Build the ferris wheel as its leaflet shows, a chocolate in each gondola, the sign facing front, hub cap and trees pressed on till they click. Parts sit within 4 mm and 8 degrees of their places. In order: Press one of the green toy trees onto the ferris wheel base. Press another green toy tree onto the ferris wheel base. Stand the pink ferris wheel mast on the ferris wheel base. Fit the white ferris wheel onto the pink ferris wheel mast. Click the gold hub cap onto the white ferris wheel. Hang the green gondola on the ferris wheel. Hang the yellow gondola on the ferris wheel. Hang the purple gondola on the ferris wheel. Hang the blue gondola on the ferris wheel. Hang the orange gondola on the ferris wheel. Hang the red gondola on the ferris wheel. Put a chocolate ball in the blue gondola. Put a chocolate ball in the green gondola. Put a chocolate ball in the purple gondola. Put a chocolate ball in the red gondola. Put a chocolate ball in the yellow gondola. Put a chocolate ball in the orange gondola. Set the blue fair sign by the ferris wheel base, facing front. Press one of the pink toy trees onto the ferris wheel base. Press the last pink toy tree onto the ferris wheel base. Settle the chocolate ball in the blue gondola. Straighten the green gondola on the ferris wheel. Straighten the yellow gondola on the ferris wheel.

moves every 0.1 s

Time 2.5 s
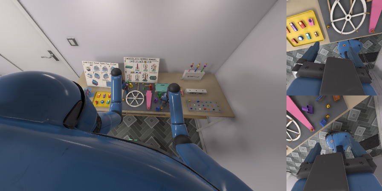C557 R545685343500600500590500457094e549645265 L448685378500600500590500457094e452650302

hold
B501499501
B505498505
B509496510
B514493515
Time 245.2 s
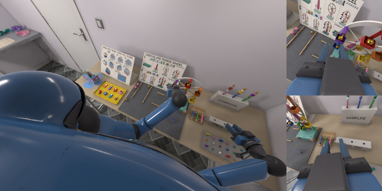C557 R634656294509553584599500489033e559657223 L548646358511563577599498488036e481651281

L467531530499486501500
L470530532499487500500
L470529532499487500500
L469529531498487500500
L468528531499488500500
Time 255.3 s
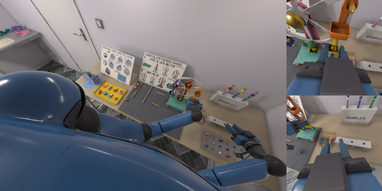C557 R634657294509553584599500489033e559657223 L594667346538552576590500456036e496646279

L467496485499492500500
L455502499498487499500
L447507510498484499500
L444509514498482500500
L443509514498481500500
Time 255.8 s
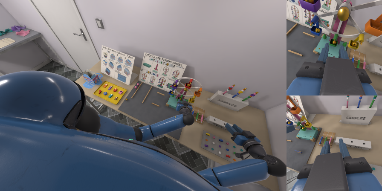C557 R634656294509553584599500490033e559657223 L570669346519555581598498479036e483652276

L445510512498482499500
L445510513498482499500
L445508514497481500500
L446508514497481500500
L446510514498482499500
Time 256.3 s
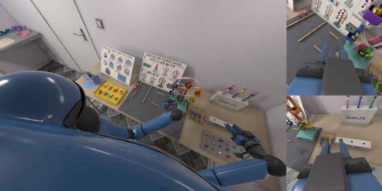C557 R634656294509553584599500489033e559657223 L539674353492559581599496513036e472655275

L444511513498482500500
L445510511498482500500
L446509510498482499500
L446510510498482499500
L446510511498482500500
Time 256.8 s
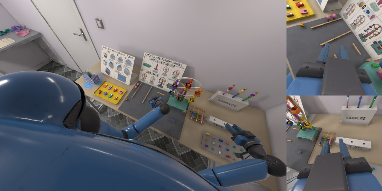C557 R634656294509553584599500489033e559657223 L509680359467562571589495545036e463656273

L445510512497482500500
L446509513497482500500
L445509514498482500500
L445508514498482499500
L446509513498482499500
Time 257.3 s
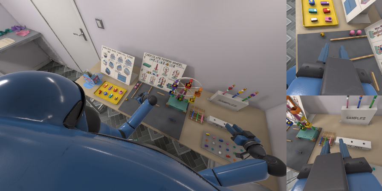C557 R634656294509553584599500489033e559657223 L478685366446566552568497573036e459657274

L448509512498483500500
L450508510498483500500
L458509508498485500500
L474517506499491500500
L488520503499496500500
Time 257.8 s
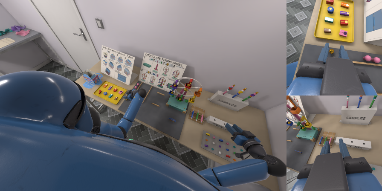C557 R634656294509553584599500489033e559657223 L454692371435568533545500589036e459656279

L496512501
hold
hold
L500507500
L499515500
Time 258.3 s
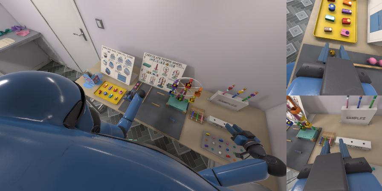C557 R634656294509553584599500489033e559657223 L453696371435568532544500590036e459656279

L498515500
L499512500
L500510499
L501508499
L501504499
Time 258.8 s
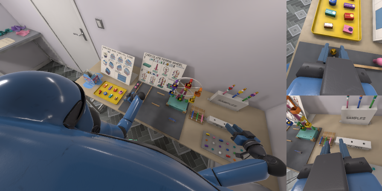C557 R634656294509553584599500489033e559657223 L453703371435568532544500590036e459656279

L500501500
hold
hold
L500500500500500500481
hold
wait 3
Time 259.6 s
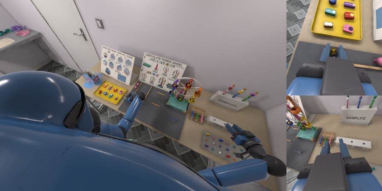C557 R634656294509553584599500489033e559657223 L453703371435568532545500590022e459656279

hold
L500498500
L500494500500500500494
L500488500
L500482500
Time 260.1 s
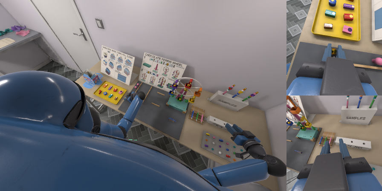C557 R634656294509553584599500489033e559657223 L453701371435569532545500589020e459656279

L500479499
L500486499
hold
hold
hold
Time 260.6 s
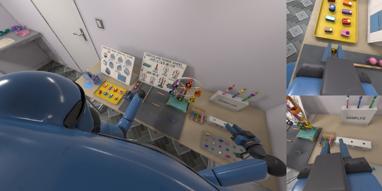C557 R634656294509553584599500489033e559657223 L453695371435568532545501590020e459656279

L521492495501508500500
L542484490501516500500
L549481489501518500500
L550480491501518500500
L551480491501519500500
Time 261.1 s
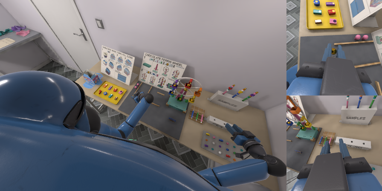C557 R634656294509553584599500489033e559657223 L476686366447567551569499573020e458657274

L550481490501519500500
L550481489501518500500
L551480489501518500500
L552479489501519500500
L552479489501519500500
